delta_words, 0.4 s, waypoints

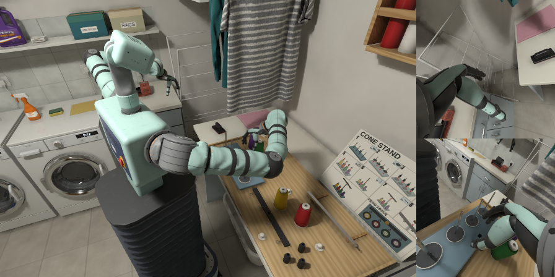R 159 697 854, -26 95 -20, -53 3 85, 50, tips 13 8 105, 20 73 105, 5 69 105. L -244 572 1248, 0 100 0, -54 0 -84, 81, tips 13 10 103, 18 -89 104, 3 -90 105. Base. Camera 861, -3 60 80, 100 6 0

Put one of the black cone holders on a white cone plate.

R right 53 down 31 away 4 tipaway 3 cw 15 tipright 8 close 14t500505500i500491500m500494500 L right 0t500500500
